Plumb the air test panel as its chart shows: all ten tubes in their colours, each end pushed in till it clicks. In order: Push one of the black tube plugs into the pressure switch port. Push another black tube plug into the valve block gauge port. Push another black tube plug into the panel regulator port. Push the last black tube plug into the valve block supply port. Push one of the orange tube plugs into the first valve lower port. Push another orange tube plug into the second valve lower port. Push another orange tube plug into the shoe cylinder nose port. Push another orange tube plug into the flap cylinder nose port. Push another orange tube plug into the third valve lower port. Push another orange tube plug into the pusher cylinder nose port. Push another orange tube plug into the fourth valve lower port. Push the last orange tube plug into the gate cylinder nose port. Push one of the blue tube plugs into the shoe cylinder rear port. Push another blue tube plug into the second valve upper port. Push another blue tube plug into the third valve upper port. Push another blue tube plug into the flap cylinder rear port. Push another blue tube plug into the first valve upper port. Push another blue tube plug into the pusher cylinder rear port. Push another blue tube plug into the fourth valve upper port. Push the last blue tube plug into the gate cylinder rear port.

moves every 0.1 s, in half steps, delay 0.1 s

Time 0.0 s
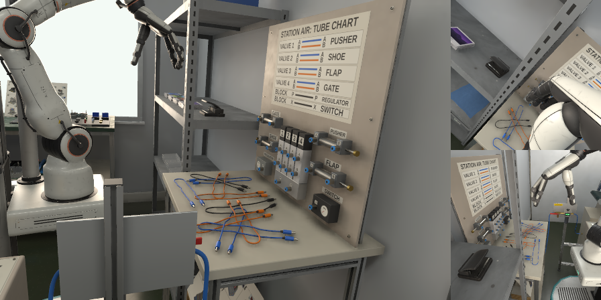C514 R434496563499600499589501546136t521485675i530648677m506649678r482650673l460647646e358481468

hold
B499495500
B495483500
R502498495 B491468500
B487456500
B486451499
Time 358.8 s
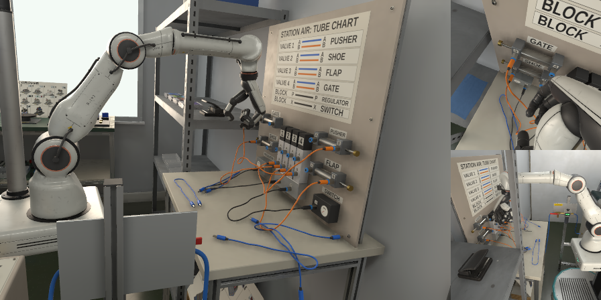C514 R512551554445583509581550531017t524539655i524594657m509562605r486557594l469555585e427489488

R460542473510448505500
R461540470511448500500
R460538468512448498500
R460536468512448498500
R462538467512448498500
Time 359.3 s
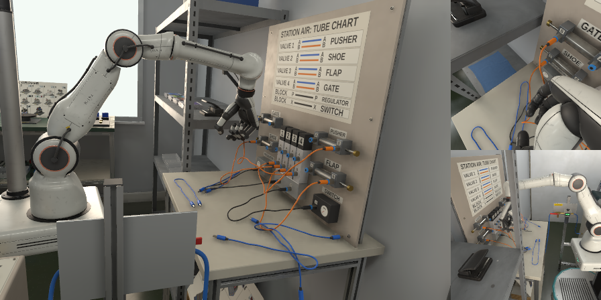C514 R501563545445583489553544572017t524539655i524594657m509562605r486557594l469555585e426487485

R465540470512448498500
R468540473514448497500
R474542476513448495500
R476546477513448495500
R480550482514448497500
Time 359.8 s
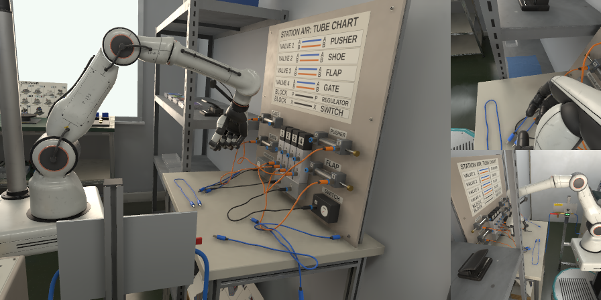C514 R493575537458588476512532594017t524539655i524594657m509562605r486557594l469555585e426487484

R484552485516448498500
R485554489516450498500
R486560492518450497500
R488568496519450499500
R490574497519454499500
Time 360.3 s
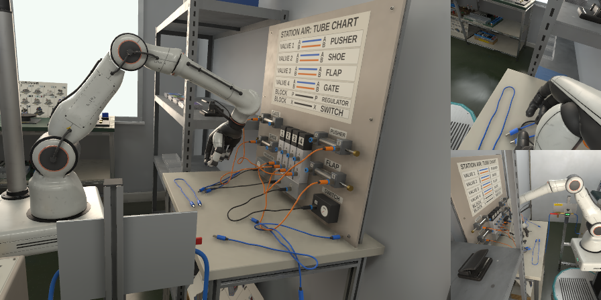C514 R490589534473593474470518594017t524539655i524594657m509562605r486557594l469555585e431490486

R491572499517464500500
R493560498513476499500
R497542497506486500500
R497526499
R497512499
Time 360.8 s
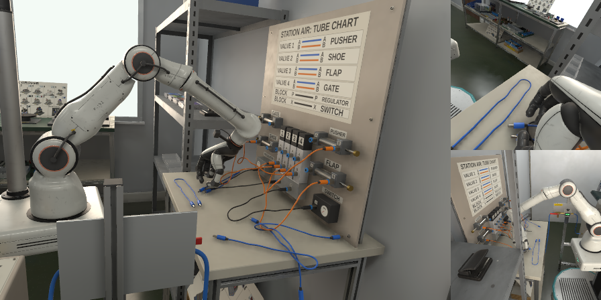C514 R489607534480596479442506582017t524539655i524594657m509562605r486557594l469555585e439497490

hold
hold
hold
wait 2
R500498500
R501500502
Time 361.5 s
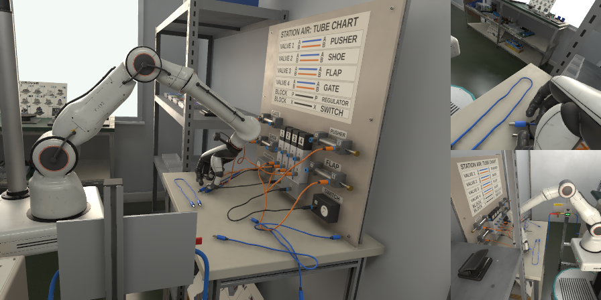C514 R489609534480596479443506582017t524539655i524594657m509562605r486557594l469555585e439497490

hold
hold
hold
R495490504485500489500
R492484507471500479500
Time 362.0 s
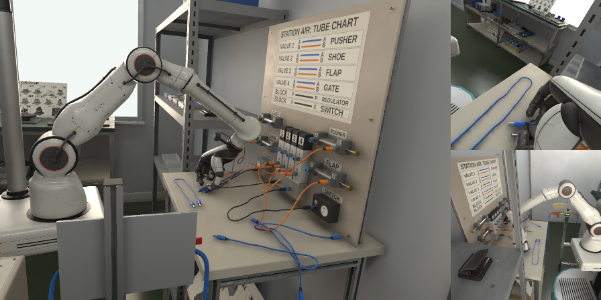C514 R489609534481596478443508582017t524539655i524594657m509562605r486557594l469555585e439498490

R489480511465500475500
R489482511464500473500
R490480512464498473500
R491482510467498476500
R495490504480500486500
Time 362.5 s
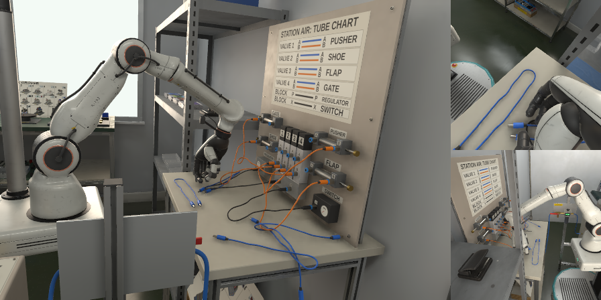C514 R488604536503585447449547572017t524539655i524594657m509562605r486557594l469555585e429492496

R498496501494500496500
R499498498
hold
hold
hold
R502504493515500511500
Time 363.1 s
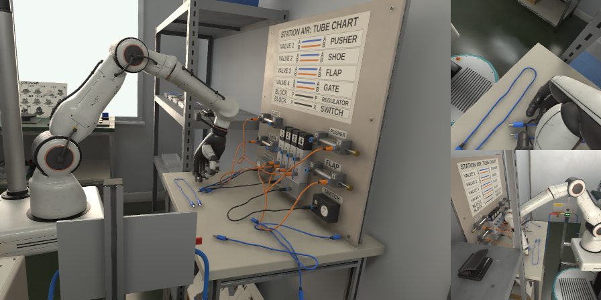C514 R487603536506581442451553569017t524539655i524594657m509562605r486557594l469555585e427491498

R506512489529500521500
R510514486537500524500
R508516486537500524500
R508516486535502525500
R506516487533502524500
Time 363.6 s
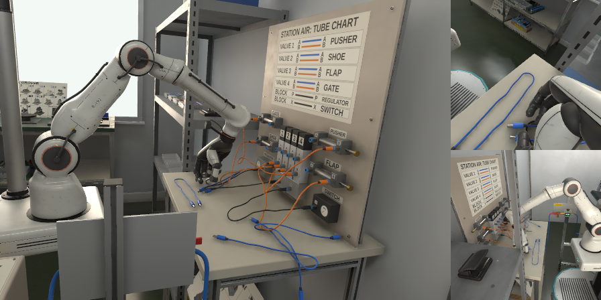C514 R488607535489594467444522580017t524539655i524594657m509562605r486557594l469555585e436495492

R505510490521502516500
R500502496
R498498501500500500500
hold
R497498499500500500500t500505500i500497500
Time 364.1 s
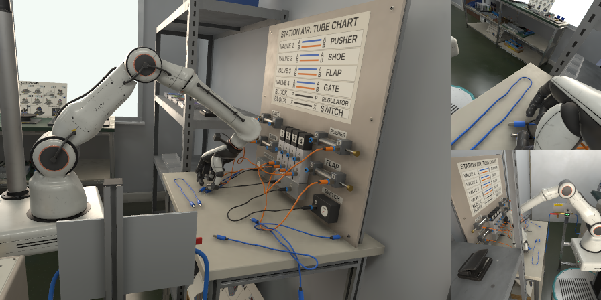C514 R489609535480596479443506582017t524539655i524594657m509562605r486557594l469555585e439498490

R495500498i500498499
R490502497t501509498i501494498m500500497r500500497l501500498
R489502498t500498500i500499500m499500500r499500500l501500500
R489502498t501502498i501495498m500500499r500500499l500500498
R491502499t501508496i502490496m500500496r500501496l500501497
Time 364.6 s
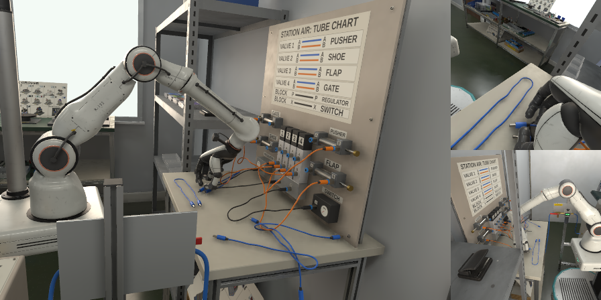C514 R487609534480596479443506582010t524545654i525590656m509561604r486557593l470555584e438497490

R491502499t500499500i500499500m500501501r500500501l500500501
R493504498t500502500i500497500m500501500r500500499l501500500
R497506497t499494503i499505503m500500503r500500503l500500502
R496504500m500500502r500500502
R493500503
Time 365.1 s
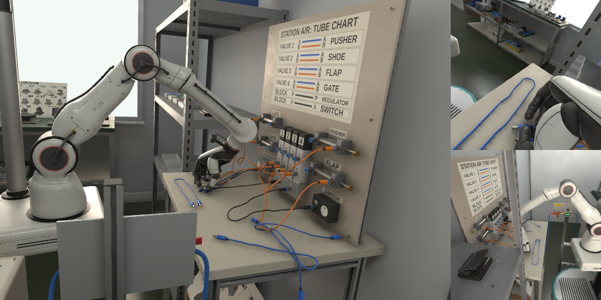C514 R486611534480596479443506582007t525546654i525587656m509562604r486557593l469556584e438497490

R491500504l501500501
R491500504
R491500504
R491500504t500500501
R491500504
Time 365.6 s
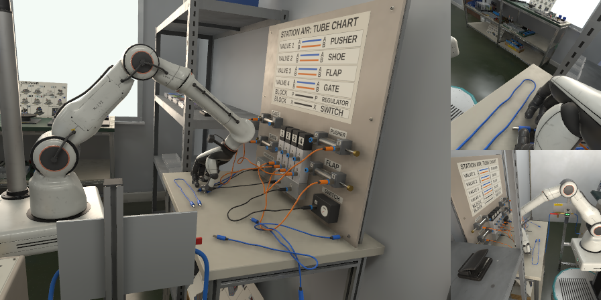C514 R483611536480596479443506582010t524544654i525589656m509562605r486557594l470556585e437496490

R491500504
R491500504
R491500504
R491500504
R493500503t500501499
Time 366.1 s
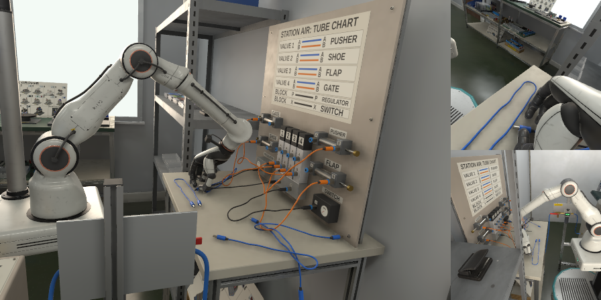C514 R481612537480596479443506582010t524544655i525589656m509562605r486557594l470556585e436495491

R494502500
R497504499
R497508499
R499508498
R499498498
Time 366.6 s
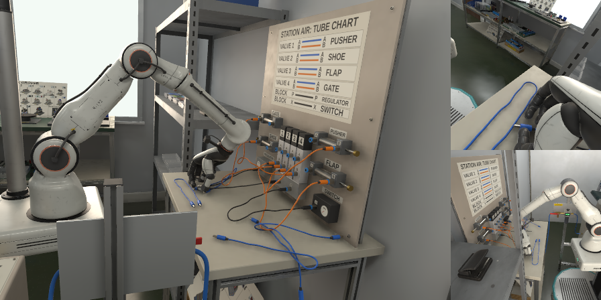C514 R480613537480596479443506582009t525545654i525588656m509562605r486557594l470556585e436495491

Ri499501501
Rt499499501
hold
hold
hold
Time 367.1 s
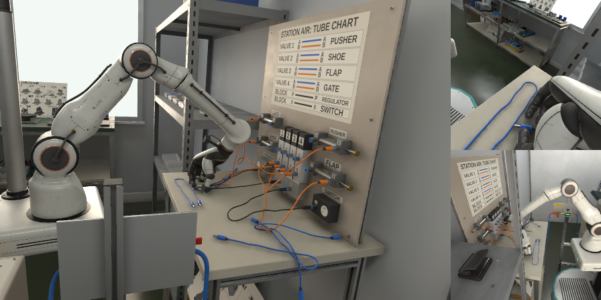C514 R480612537480596479443506582010t524544655i525589656m509562605r486557594l470556585e436495491

hold
Rt500504500i500497501
Rt500506500i500496501
Ri500495500
Ri501495500
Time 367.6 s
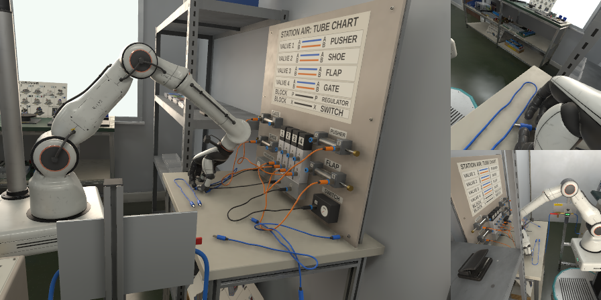C514 R480612537480596479443506582006t524547655i525587657m509562605r486557594l470556585e436495491

Rt500503500i501495500
Ri501495500
Rt499504500i500495500
Rt500500499i500499499
Rt501506496i501494496m500500498r500500497l500500498
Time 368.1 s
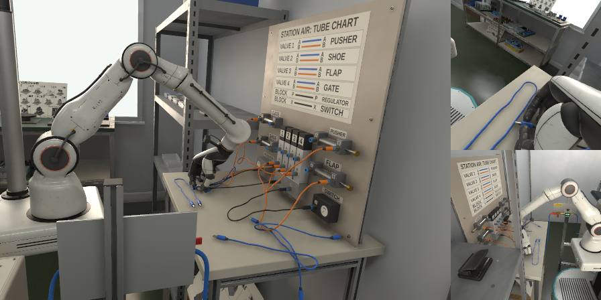C514 R480612537480596479443506582000t524551656i526580657m509562605r486557594l470556585e436495491

Rt501512493i502489493m500500495r500500496l500500496
Rt501509496i502491496r500500496l501500496
R497500499t500505498i501495498m500500495r500500496l501501496
Rm500500496r500500496l501501496
Rm500500496r500501496
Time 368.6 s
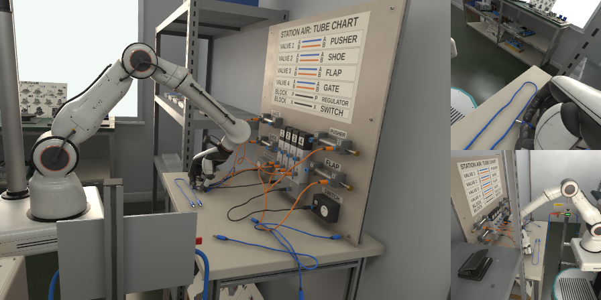C514 R480612537480596479443506582000t525552654i527578656m509562598r486557588l470557579e436495491

R499502498t500507497i501494497m500500496r500501496l500501497
Rt500508496i501492496m500500496r500501496l500501497
Rt501510496i502491495m500500496r499501496l500501497
Rt501511495i502489494m500501496r499501497l500501497
Rt501513494i502488493r499502498
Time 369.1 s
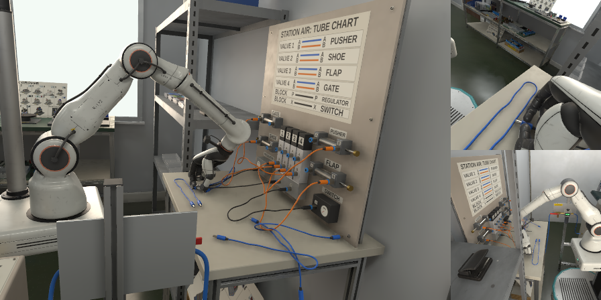C514 R480612537480596479443506582000t525553654i527578656m509562592r486558582l470558574e436495491

Rm500502498r500502498
Rl500501499
Rr500502499
R497500499t500506497i501493497r500501500
Rt499500500i500499500m500499500r500499501l500499501
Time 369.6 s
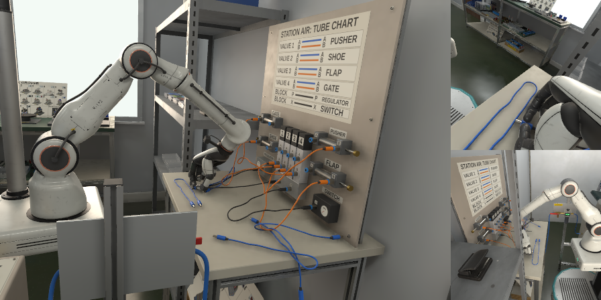C514 R480612537480596479443506582000t525553654i526578656m509564589r486561580l469560572e436495491

R499498498t500499500i500501500
R499498498t500498500i500502500
R499498498t500498500i500503500
R497496499t500497500i499503500l501500500
R500494500t500495500i499506500m500499506r500499503l501500502
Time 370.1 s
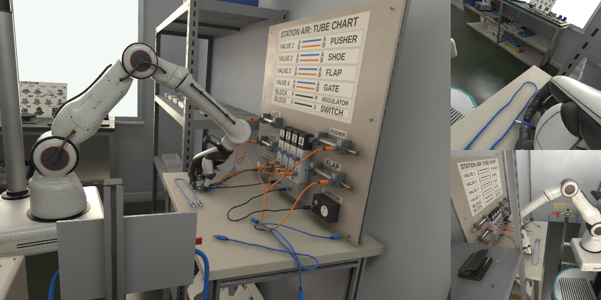C514 R480612537480596479443506582001t525550654i526581656m509563589r486559581l468559573e436495491

R505496502t499497500m500498510r500496505l501497507
R506498504t499498501m500498510r500498508l501498505
Rm499500509
Rr500500503l501500502
Rm500500503r500500503l500500502
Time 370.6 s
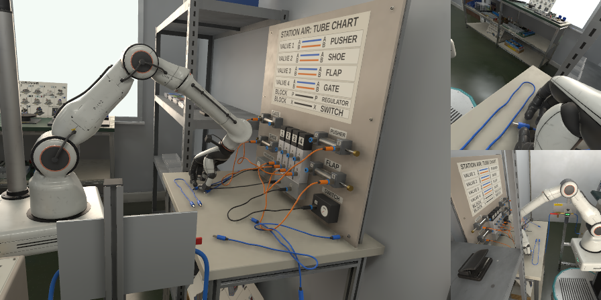C514 R481612538480596479443506582007t524546655i525587656m509561603r486557589l469556579e436496491

R499498498m500501502r500500503l500500502
Rr500500503l500500502
Rr500501502l500500502
R499502498m500500501r500501502l501500502
R499504498l501500502
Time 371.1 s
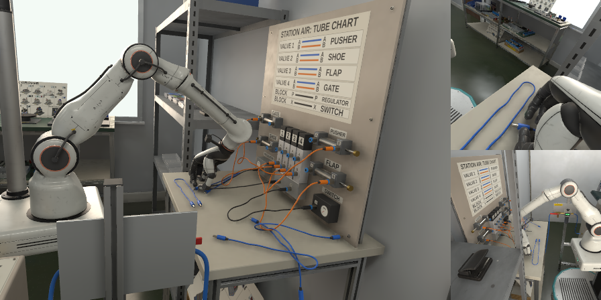C514 R481612538480596479443506582007t524546655i525587656m509562605r486557593l469556583e436496491

R499506498
R499508498l500499501
R499498498i500500501
hold
hold
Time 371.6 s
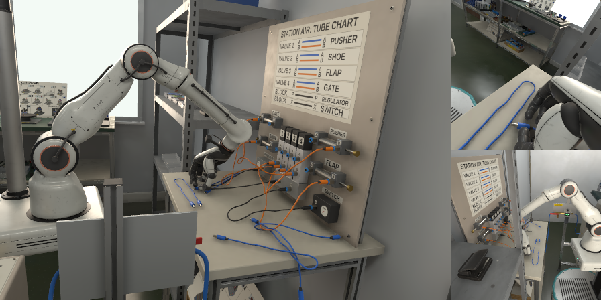C514 R482612538481596479443507582007t525546655i525587657m509562605r486557594l470555584e436496491

hold
hold
R497500499
hold
Ri499500499
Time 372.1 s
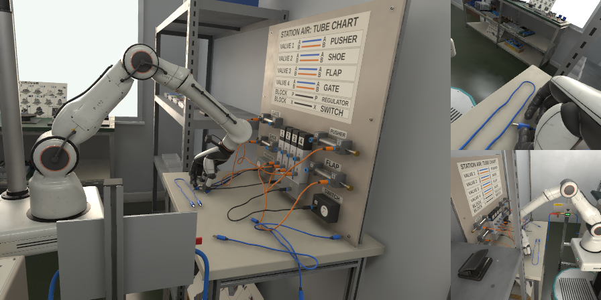C514 R482612538480596479443506582007t525546655i525587657m509562605r486557594l469555584e436496491

Rt500505500i500495500
hold
Rt500505500i501495500
Rt499503500i501494500
Rt499503500
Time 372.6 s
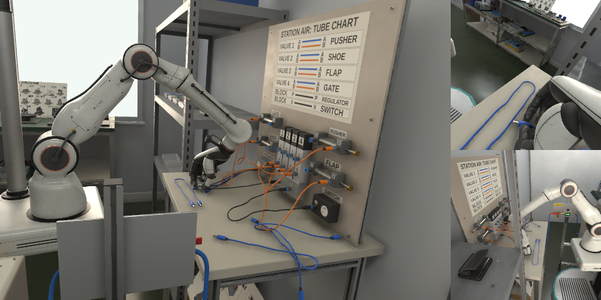C514 R482612538481596479443506582000t525551655i526581657m509562605r486557594l469555584e436496491

Rt499499500i500498500
Rt500503497i501496497m500500499r500500498l501500499
Rt501509495i502491494m500500496r500500496l501501496
Rt501512494i502489493m500499495r500500496
Rt501510496i501491495m500500495r500500496l501501496
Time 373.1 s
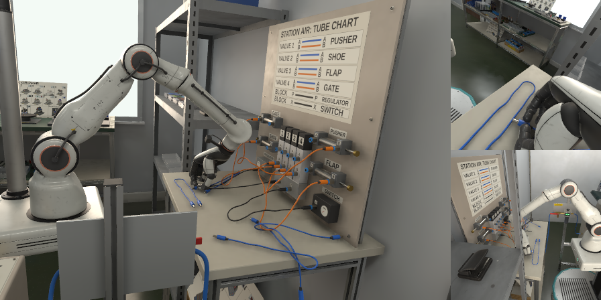C514 R482612538480596479443506582000t525553654i527578656m509561602r486557591l470556581e436496491

Rt500509496i501491496m500500495r499500496l501501497
R499500498t500506498i501494498m500500496r499500496l501501497
R499502498m500500496r500501496l500501497
Ri501494497m500500496r500501496l500501497
Rt500508497i501492496m500500496r500501496l500501497
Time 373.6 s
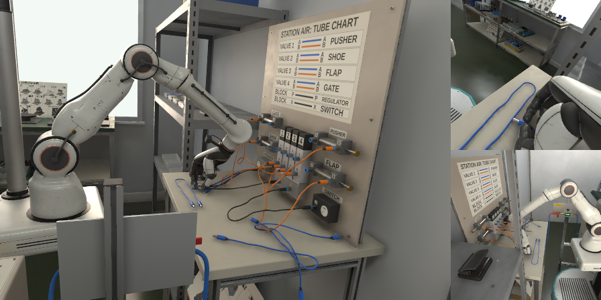C514 R482612538480596479443506582000t525553654i526578656m509562595r486558585l470558576e437496491

Rt501510496i502491495m500501496r500501496l500501497
Rt501511495i502489494m500501497
Rt501513494i502488493m500502498r499502498l500501498
Rt501514493i503486492m500502498
R497498499r499502499
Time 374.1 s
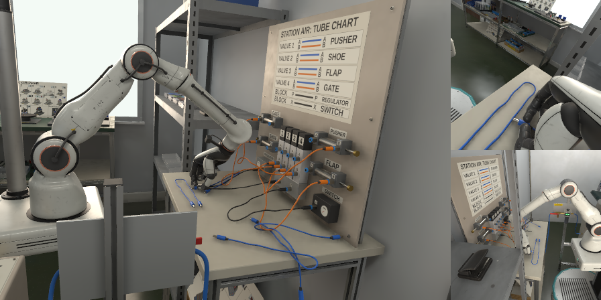C514 R482612538480596479443506582000t526553654i526578656m509563590r486560580l469560572e437496491

R499488498500502500500
R500476496497506499500t501513494i501487493r500501499
R502462495496512500500t500509496i499491495r500501499
R506456493493520498500t500506497i499494496
R511456489489530498500t501508496i501492495
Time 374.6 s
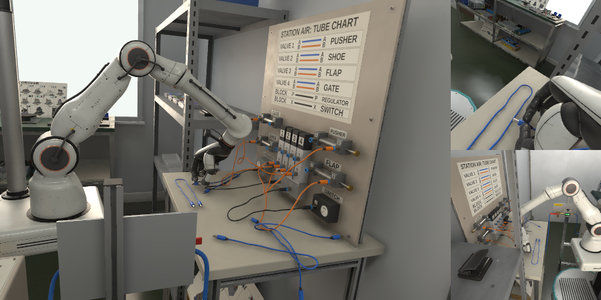C514 R482605537479595478451510587000t525553654i526578656m509564589r486561579l469560572e433493489

R513460489487538499500t501510495i502491495
R515462488485546499500t501511495i502489494
R517462489482552498500t501513494i502488493
R518464491484552498500t502514493i503486492
R519464493486554497500
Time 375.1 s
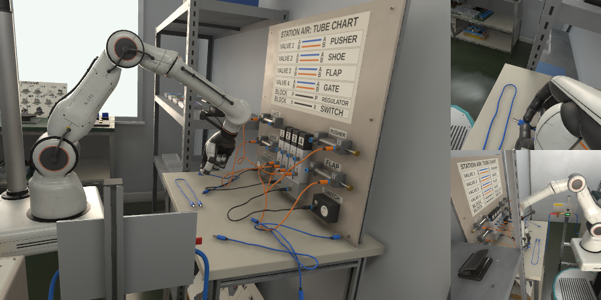C514 R487595535469591474493525597000t525553654i526578656m509564589r486561579l469560572e426487485

R521466492487554499500
R521466494487554499500
R523466498487554499500
R523466500487554499500
R526464501487554499500
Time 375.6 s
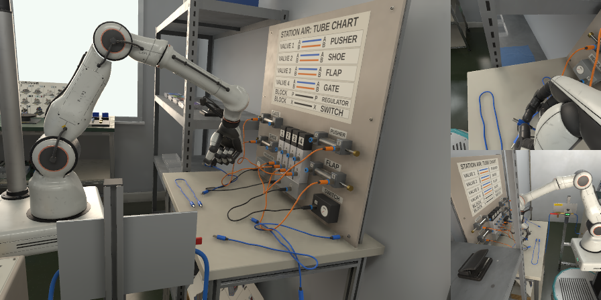C514 R493586534457588482542537583000t526553654i527578656m509564589r486561579l469560572e419483482

R527464503489552498500
R529466504489552498500
R532466505489552498500
R533470507489552498500
R535474508489552498500
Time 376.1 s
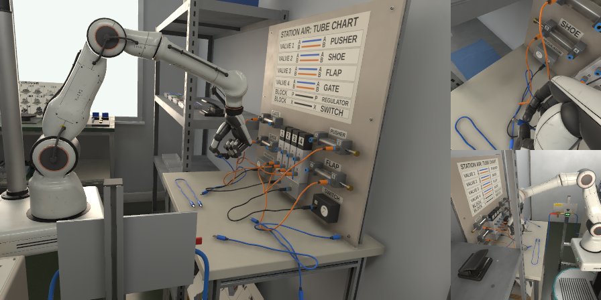C514 R501577537451587496576545547000t526553654i527578656m509564589r486561579l469560572e416482481

R540478508490552495500
R540484508492552495500
R538488509494552496500
R538490511494552496500
R535492514494552496500
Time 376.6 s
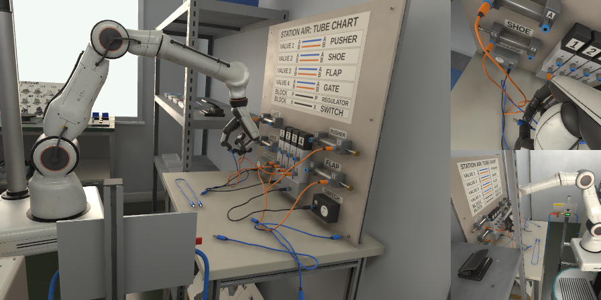C514 R512573540455588512589545505000t526553654i527578656m509564589r486561579l469560572e418483483

R534494515496552495500
R530494516498554494500
R526494518497554493500
R522494517497556493500
R518494519497556493500
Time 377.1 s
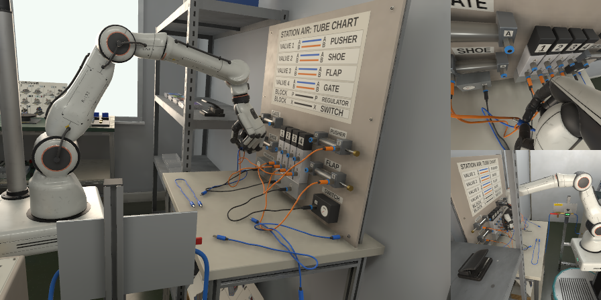C514 R522572546473591530579539453000t526553654i527578656m509564589r486561579l469560572e421485489

R516492520499554492500
R514492520500554489500
R515492518499554487500
R517492517499552487500
R517496517500546489500
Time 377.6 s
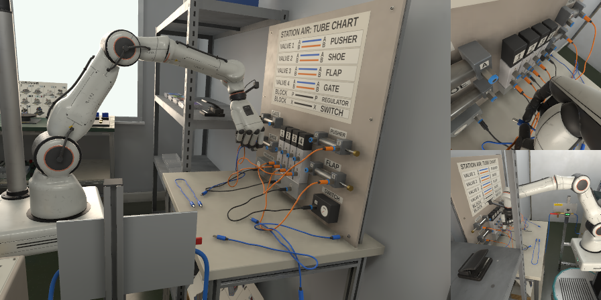C514 R529570552501593537549532419000t526553654i527578656m509564589r486561579l469560572e422488495

R518502514500536489500t501515493i502485492
R522510513501526491500
R523512510502518493500
R517512506501508497500
R510508503t500516492i500484491
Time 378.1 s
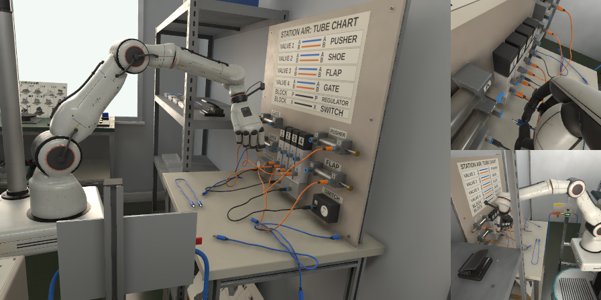C514 R536573556516592535531530409000t526553655i529578657m509564589r486561579l469560572e427493500

Rt500515492i500485491
R499500498499500498500t500511495i499490494
R499498498t500507497i498493496
hold
R501498497t501509496i501491495
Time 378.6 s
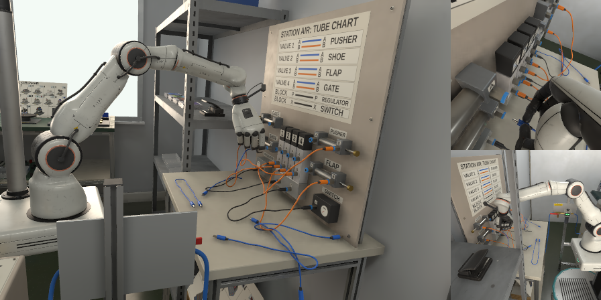C514 R536573556516592535531529409000t525553655i526578657m509564589r486561579l469560572e428493501

R504498500501500502500
R507498502
R510498503501498502500
R510496503499498503500
R510496503499498503500t500509495
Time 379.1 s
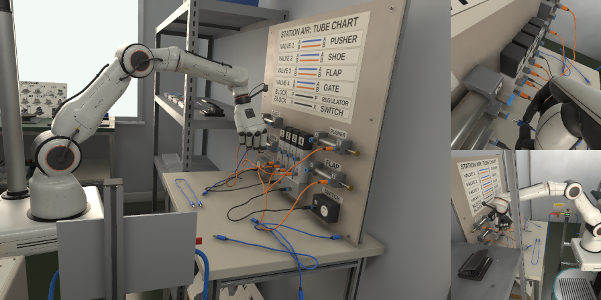C514 R539573557514593535531529410000t525553655i526577657m509564589r486561579l469560572e431496502

R507498502
R504496499503500501500
hold
R499498496500500500500
hold
